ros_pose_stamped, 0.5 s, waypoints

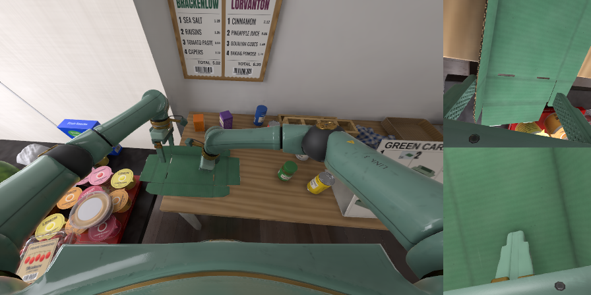R 429 85 16, 2 34 -94, 100 -4 0, 0. L 476 230 67, -34 2 -94, -94 4 35, 100. Base. Head 0 54. Camera 122 0 589, 58 0 -81, 0 -100 0
right_pose: {position: {x: 0.4292, y: 0.0854, z: 0.0162}, orientation: {x: -0.711, y: -0.682, z: -0.127, w: 0.119}}
right_gripper: {position: 0.0000}
left_pose: {position: {x: 0.4763, y: 0.2299, z: 0.0669}, orientation: {x: 0.682, y: -0.710, z: -0.127, w: 0.120}}
left_gripper: {position: 0.1002}
base: {forward: 0.0000, left: 0.0000, turn_left: 0.000}
head: {pan: -0.001, tilt: 0.948}

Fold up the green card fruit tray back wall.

right_pose: {position: {x: 0.4296, y: 0.0852, z: 0.0080}, orientation: {x: -0.711, y: -0.682, z: -0.125, w: 0.118}}
right_gripper: {position: 0.0001}
left_pose: {position: {x: 0.4946, y: 0.2296, z: 0.0624}, orientation: {x: 0.682, y: -0.710, z: -0.127, w: 0.121}}
base: {forward: -0.0002, left: 0.0001, turn_left: 0.000}
